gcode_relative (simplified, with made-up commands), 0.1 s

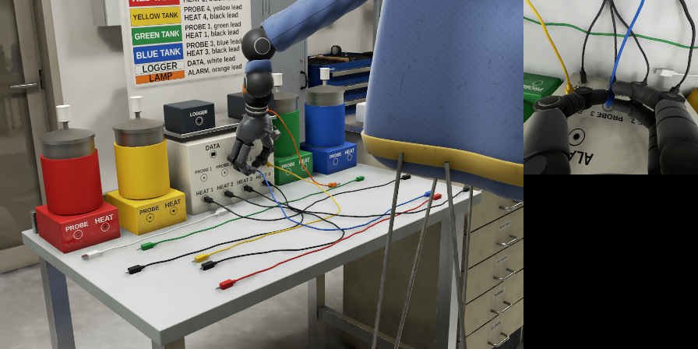R 816 -348 102, 25 -13 -96, 11 99 -10, 5, tips 0 -15 159, 15 11 159, -15 13 161. Base. Camera -270 896 575, 62 -73 -28, -77 -64 -3

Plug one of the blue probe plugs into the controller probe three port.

G91 G1 X0.0 Y0.0 Z0.0 A0.0 B0.0 C0.0 S0.0
M100 (thumb) 0.0 1.5 -1.5
M100 (index) 0.0 -1.5 -1.0
M100 (middle) 0.0 -1.0 -1.0
